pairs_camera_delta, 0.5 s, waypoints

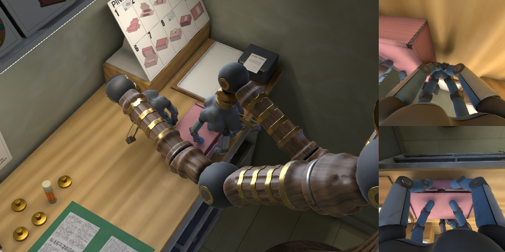R 79 37 1416, -13 59 80, -97 10 -24, 66, tips 0 -43 179, 43 0 179, 0 42 178, -43 0 178. L -69 -6 1481, 44 35 83, -85 45 26, 0, tips 0 7 180, 9 -2 181, 0 -11 179, -10 -2 180. Base. Camera 1983, 4 -64 -77

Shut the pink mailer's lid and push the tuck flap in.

R: position x=+1 y=-9 z=-9 rotation rx=+0.9 ry=-0.7 rz=+0.7 grip=+1 thumb thumb_x=+0 thumb_y=+0 thumb_z=+0 index index_x=+0 index_y=+0 index_z=+0 middle middle_x=+0 middle_y=+1 middle_z=+1 ring ring_x=+1 ring_y=+0 ring_z=+0 | L: position x=+0 y=+0 z=+0 rotation rx=-0.1 ry=+0.0 rz=+0.0 thumb thumb_x=+0 thumb_y=-25 thumb_z=-17 index index_x=-37 index_y=+2 index_z=-28 middle middle_x=+0 middle_y=+34 middle_z=-26 ring ring_x=+36 ring_y=+1 ring_z=-27 | base forward=+0 left=+0 turn_left=+0.0
